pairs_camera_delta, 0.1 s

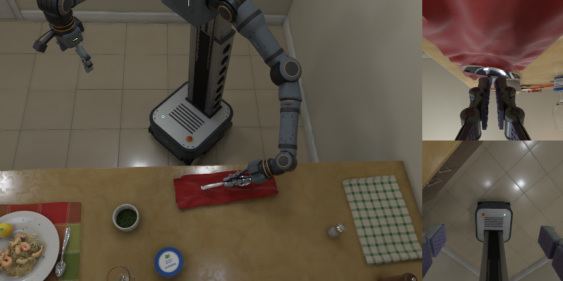R -415 -250 1091, -8 45 89, -75 -62 24, 106. L 68 155 1322, -86 35 38, 17 89 -43, 7. Camera 1295, 8 -45 -89

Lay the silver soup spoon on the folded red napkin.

R: position x=+0 y=+0 z=+0 rotation rx=+0.2 ry=+0.1 rz=+0.0 grip=+1 | L: position x=+0 y=+5 z=+11 rotation rx=+0.0 ry=+0.0 rz=+0.0 grip=-6
